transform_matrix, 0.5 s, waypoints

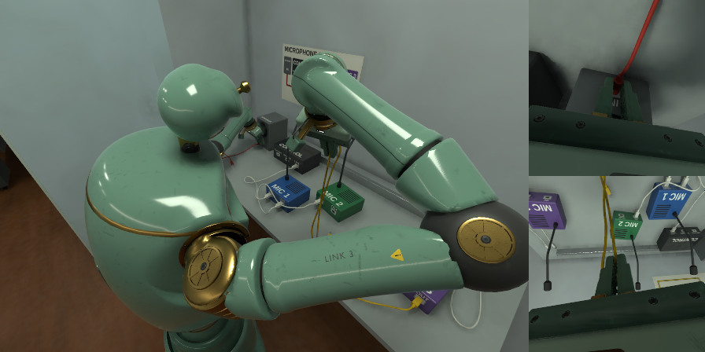R 391 -72 1214, 43 23 -87, -49 87 -1, 4. L 512 664 844, 43 9 -90, -19 98 1, 12. Base. Camera 62 -452 1507, 31 74 -60, 92 -40 -2
right matrix: -0.760 -0.489 0.427 0.391 -0.430 0.872 0.234 -0.072 -0.487 -0.006 -0.873 1.214; gripper: 0.004
left matrix: -0.884 -0.191 0.428 0.512 -0.170 0.982 0.088 0.664 -0.436 0.005 -0.900 0.844; gripper: 0.012
base: 0.000 0.000 0.000

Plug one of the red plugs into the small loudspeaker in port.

right matrix: -0.789 -0.488 0.374 0.365 -0.443 0.873 0.206 -0.086 -0.426 -0.003 -0.905 1.170
left matrix: -0.883 -0.188 0.430 0.511 -0.168 0.982 0.085 0.663 -0.438 0.002 -0.899 0.845; gripper: 0.000
